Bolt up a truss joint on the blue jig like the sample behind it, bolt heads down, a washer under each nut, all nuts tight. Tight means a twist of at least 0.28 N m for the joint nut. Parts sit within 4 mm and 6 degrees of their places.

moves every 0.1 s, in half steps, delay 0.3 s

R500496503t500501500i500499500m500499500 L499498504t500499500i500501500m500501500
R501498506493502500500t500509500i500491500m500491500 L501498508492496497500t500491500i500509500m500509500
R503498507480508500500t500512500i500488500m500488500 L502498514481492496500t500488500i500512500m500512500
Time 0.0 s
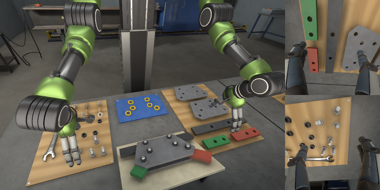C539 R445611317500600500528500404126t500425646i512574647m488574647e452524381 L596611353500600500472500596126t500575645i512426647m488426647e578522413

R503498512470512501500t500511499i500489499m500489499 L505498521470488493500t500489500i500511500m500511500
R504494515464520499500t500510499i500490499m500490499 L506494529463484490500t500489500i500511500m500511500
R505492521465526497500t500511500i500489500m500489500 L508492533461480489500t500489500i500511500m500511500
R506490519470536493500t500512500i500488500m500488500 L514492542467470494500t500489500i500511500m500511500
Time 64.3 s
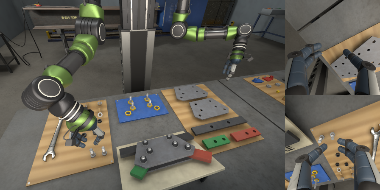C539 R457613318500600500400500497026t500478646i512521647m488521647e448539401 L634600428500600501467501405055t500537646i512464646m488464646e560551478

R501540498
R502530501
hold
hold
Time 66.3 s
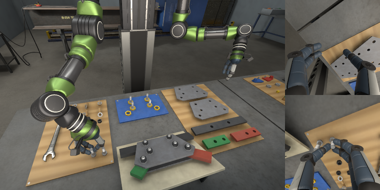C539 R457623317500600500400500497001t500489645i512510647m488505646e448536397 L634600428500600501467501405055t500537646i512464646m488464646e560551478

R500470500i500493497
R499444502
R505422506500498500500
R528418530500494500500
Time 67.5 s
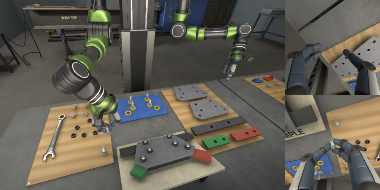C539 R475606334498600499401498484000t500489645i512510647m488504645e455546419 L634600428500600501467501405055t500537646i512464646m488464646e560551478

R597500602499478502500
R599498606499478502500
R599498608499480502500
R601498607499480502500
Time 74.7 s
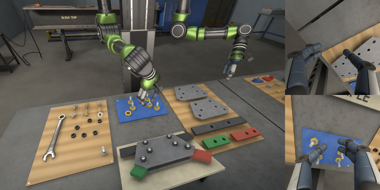C539 R508608366498600494415495447026t500478645i512522646m488521646e458550438 L634601428500600501467501405055t500537646i512464646m488464646e560551478

R403496391503538500500
R402496393503536500500
R399498393501536498500
R399498393501536498500
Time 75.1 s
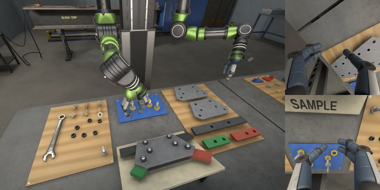C539 R493608348498600497406497465026t500478645i512522646m488521646e458549428 L634600428500600501467501405055t500537646i512464646m488464646e560551478

R401502394502536497500
R410514403501532498500
R425526416501528498500
R451524445
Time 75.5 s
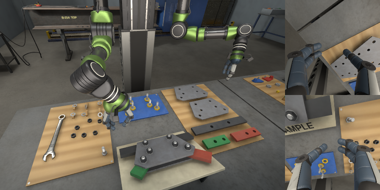C539 R479608333499600499402499482026t500478645i512522646m488521646e456546418 L634600428500600501467501405055t500537646i512464646m488464646e560551478

R474514471500510500500
hold
hold
hold
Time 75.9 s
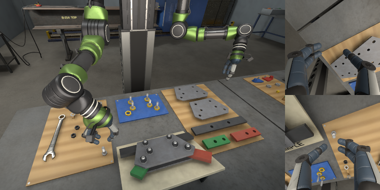C539 R468611320500600501400500496026t500478645i512522646m488521646e453541405 L634600428500600501467501405055t500537646i512464646m488464646e560551478

hold
hold
hold
hold
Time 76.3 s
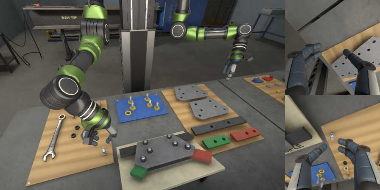C539 R467612319500600500400500497026t500478645i512522646m488521646e452540404 L634600428500600501467501405055t500537646i512464646m488464646e560551478

R500498503
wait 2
R500516503
R499534502
R498544499
R498544499
R498538499
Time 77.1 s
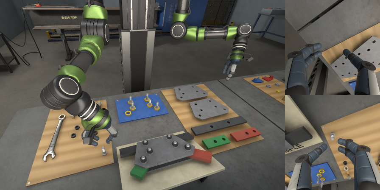C539 R468613319500600500400500497026t500478645i512522646m488521646e452540403 L634600428500600501467501405055t500537646i512464646m488464646e560551478

R499532502
hold
hold
hold
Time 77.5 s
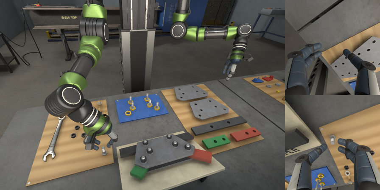C539 R467620319500600500400500497026t500478645i512522646m488521646e452539401 L634600428500600501467501405055t500537646i512464646m488464646e560551478

R499500502
hold
hold
Rt500504500i500497500m500496500
Rt500505500i500496500
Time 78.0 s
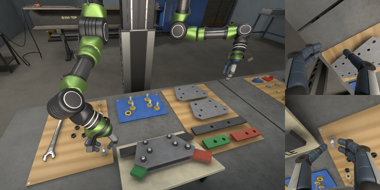C539 R467622319500600500400500497026t500478645i512522646m488521646e452538401 L634600428500600501467501405055t500537646i512464646m488464646e560551478

Rt500505500i500496500m500496500
Rt500505500i500496500m500495500
Rt500505500i500496500
Rt500505500i500496500m500495500
Rt500505500i500496500m500495500
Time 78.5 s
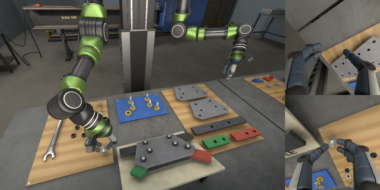C539 R467622319500600500400500497018t500482645i512518646m488518646e452538401 L634600428500600501467501405055t500537646i512464646m488464646e560551478

Rt500505500i500496500m500495500
Rt500505500i500496500m500495500
Rt500499500i500501500m500495500
Rt500499500m500495500
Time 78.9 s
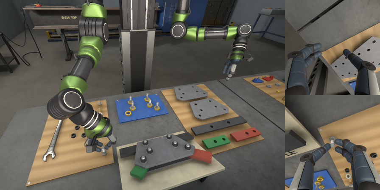C539 R467622319500600500400500497006t500489646i512513646m488511647e452538401 L634600428500600501467501405055t500537646i512464646m488464646e560551478

Rt500504498i500497499m500499499
Rt500508497i500494498m500498498
hold
R499496502i500494498
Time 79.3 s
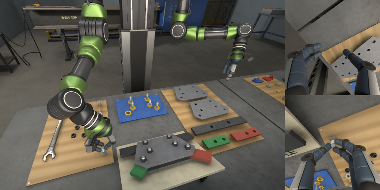C539 R467622319500600500400500497004t500489646i512514647m488507647e452538401 L634600428500600501467501405055t500537646i512464646m488464646e560551478

R499486502i500493498
R499468502t500504499
R499440504
R503418512500502500500
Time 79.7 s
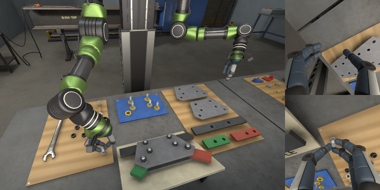C539 R467622319500600500400500497000t500492645i512514647m488505645e452538401 L634600428500600501467501405055t500537646i512464646m488464646e560551478

R516420543497506500500
R529436580498512503500
R542460614498516503500
R548476633498520503500
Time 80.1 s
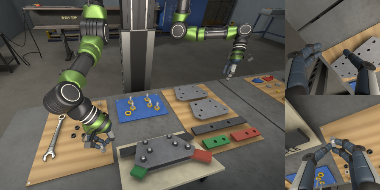C539 R467614319500600500400500497000t500492645i512514647m488505645e452540404 L634600428500600501467501405055t500537646i512464646m488464646e560551478

R550490642496520505500
R551496645496522505500
R551498645496520505500
R552500643498520503500
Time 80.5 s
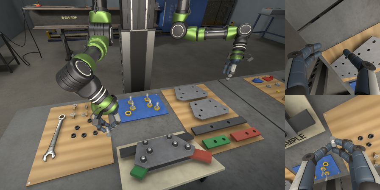C539 R473606333498600498400498504000t500492645i512514647m488505645e454547422 L634600428500600501467501405055t500537646i512464646m488464646e560551478

R550510637498520503500
R543524622498518503500
R532548589498514503500
R521564557
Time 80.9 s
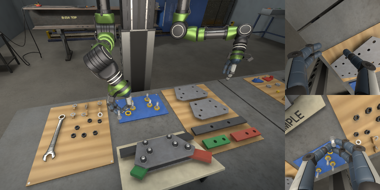C539 R482606359494600496402495517000t500492645i512514647m488505645e453551452 L634600428500600501467501405055t500537646i512464646m488464646e560551478

R509556529
hold
hold
hold
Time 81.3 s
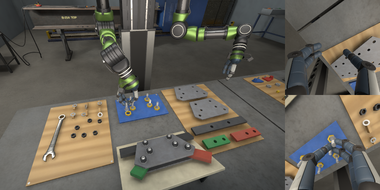C539 R487613372492600496403493524000t500492645i512514647m488505645e449549461 L634600428500600501467501405055t500537646i512464646m488464646e560551478

hold
hold
R500502500501510498500
R501506498501520498500
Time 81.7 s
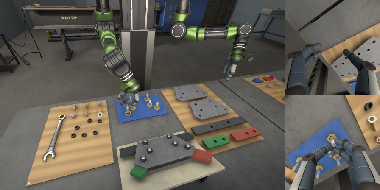C539 R488617373492600496403494525000t500492645i512514647m488505645e449549462 L634600428500600501467501405055t500537646i512464646m488464646e560551478

R503510500502530497500
R503512500500530497500
R500512503500524497500
R500510503
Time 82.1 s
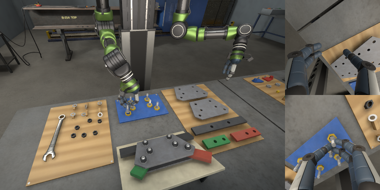C539 R488617373493600497405494530000t500492645i512514647m488505645e449549462 L634600428500600501467501405055t500537646i512464646m488464646e560551478

R498506503500504500500
R499506502500498500500
R499504502500500500500
R500504503500506500500
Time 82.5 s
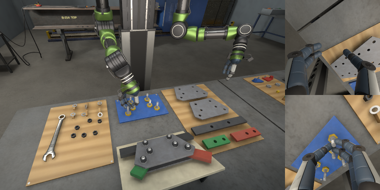C539 R488619373494600498409495542000t500492645i512514647m488505645e448549462 L634600428500600501467501405055t500537646i512464646m488464646e560551478

R499502504500502500500
R496502505498496499500
R496504502
R497504500500500500500
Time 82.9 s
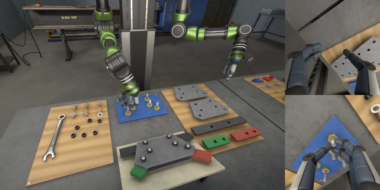C539 R488620373494600498409495542000t500492645i512514647m488505645e448549462 L634600428500600501467501405055t500537646i512464646m488464646e560551478

R499506502
R499506502
hold
hold
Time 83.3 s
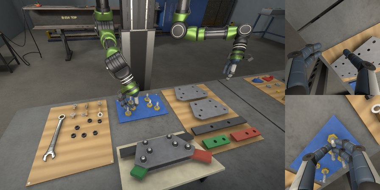C539 R488621373494600498409495541000t500492645i512514647m488505645e448549462 L634600428500600501467501405055t500537646i512464646m488464646e560551478

hold
Rt500502499i500496498
Rt500500501i500499500
Rt500498500i500502500m500502500
Rt500497500i500503500m500503500
Rt500496499i500504500m500505500
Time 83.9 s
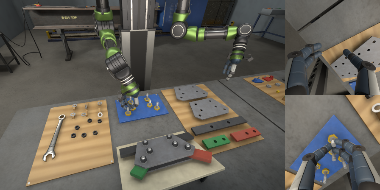C539 R488621373494600498409495542000t500492645i512513647m488505645e448549462 L634600428500600501467501405055t500537646i512464646m488464646e560551478

Rt500491500i500507500m500509501
Rt500483500i500514500m500518502
Rt500478500i500521500m500524502
Rt500482500i500516500m500520501
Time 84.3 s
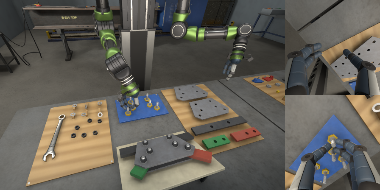C539 R488622373493600498409495542006t500489646i512516647m488507645e448549462 L634600428500600501467501405055t500537646i512464646m488464646e560551478

Ri500507500m500513500
hold
hold
R497480500 L487500493494506501500
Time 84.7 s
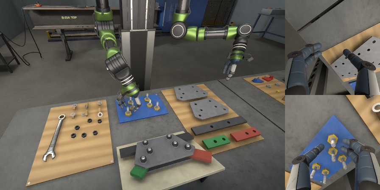C539 R488621373494600498409495542047t500467646i512535647m488530647e448549462 L634600428500600501467501405055t500537646i512464646m488464646e560551478

R498448499 L468504479484516506500
R509422501498498496500 L451506465474526509500
R529414504495494489500 L442508458467532511500
R555428512492488480500 L438510456466534513500
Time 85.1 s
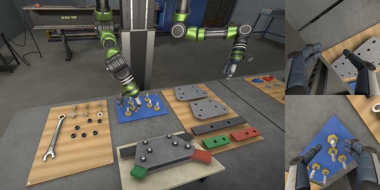C539 R488621373494600498409495542055t500463646i512536647m488536647e448549462 L634600428500600500467500406055t500537646i512464646m488464646e560551478

R579454517489484470500 L438510456465534514500
R595476522490480463500 L438510456466534517500
R604492523488478459500 L438510456467534518500
R609496524489478457500 L437510457468534521500
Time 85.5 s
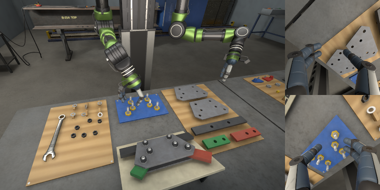C539 R492609373498600496408500540055t500463646i512536647m488536647e448549464 L625602421494599486453485413055t500537646i512464646m488464646e558551479

R609498524490478456500 L435510456469534522500
R609498524493478455500 L437508454471534523500
R607502523493478455500 L437508450472536525500
R607504523495478455500 L439508448472534525500
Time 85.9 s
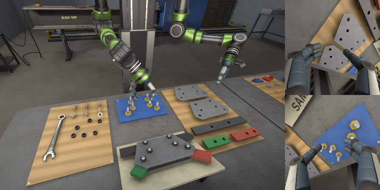C539 R508606377519598491406521528055t500463646i512536647m488536647e445549465 L615604414481594471440465428055t500537646i512464646m488464646e558551478

R608506521495478455500 L439510448473534527500
R608504521495478455500 L449508458478528524500
R610502522497478456500 L467504474
R590500518498482462500 L484500488493510507500
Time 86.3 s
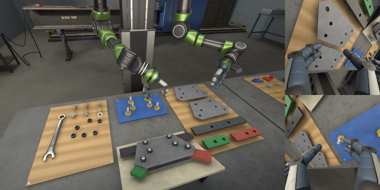C539 R526606380542590491411543516055t500463646i512536647m488536647e445549462 L605605406463585462434447447055t500537646i512464646m488464646e563551476

R558498512
hold
L496498502
hold
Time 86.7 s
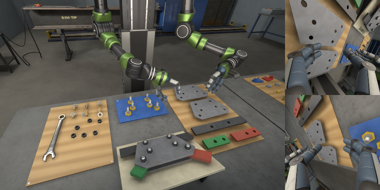C539 R544607383562578496422562505055t500463646i512536647m488536647e448550455 L599606400450577460434436460055t500537646i512464646m488464646e568550473

hold
hold
L499500502
B499501500
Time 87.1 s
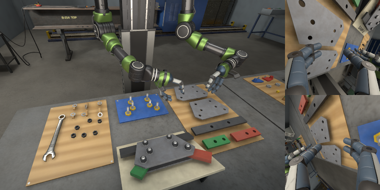C539 R547606384567574497426567503055t500463646i512536647m488536647e449550453 L598606400449576460434436461055t500537646i512464646m488464646e568550473

B493506501
B481515501
B469523502
B463528503
B464528503
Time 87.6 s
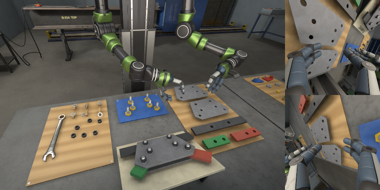C539 R549607387567574498426567503055t500463646i512536647m488536647e451550458 L600607403450577461434436461055t500537646i512464646m488464646e570550477

B471523502
R499502492501500498500 B483513501
hold
L490502480503500500500
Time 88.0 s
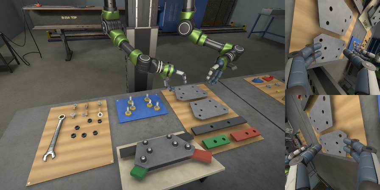C539 R556606407567575497426567502055t500463646i512536647m488536647e456550472 L607606423450576459434435461055t500537646i512464646m488464646e575550492

hold
L499498502
hold
hold
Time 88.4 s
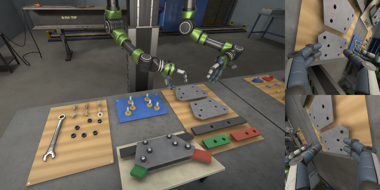C539 R557607407567574498426567503055t500463646i512536647m488536647e458550476 L608606423450577460434436460055t500537646i512464646m488464646e577550496

hold
hold
hold
hold
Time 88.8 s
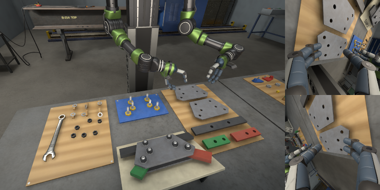C539 R558606409567574498426567502055t500463646i512536647m488536647e458550476 L608606425449576459435436460055t500537646i512464646m488464646e577550497

hold
hold
hold
R499516504 L499518502500500503500
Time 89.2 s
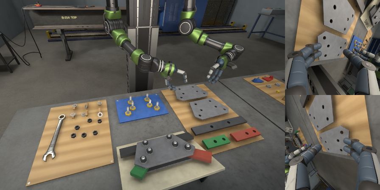C539 R557607407567574498426567503055t500463646i512536647m488536647e458550476 L608606424450576460434436460055t500537646i512464646m488464646e577550496

R499534504 L497538500503500507500
R498550503 L497554498506500509500
R498552503 L498556496506500509500
R496538505 L498542499
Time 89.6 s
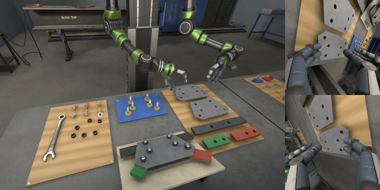C539 R557608408567574498426567502055t500463646i512536647m488536647e458550476 L608607424449576460435435460055t500537646i512464646m488464646e577550496

R496520505499500502500 L500524500502500504500
L498508503
hold
hold
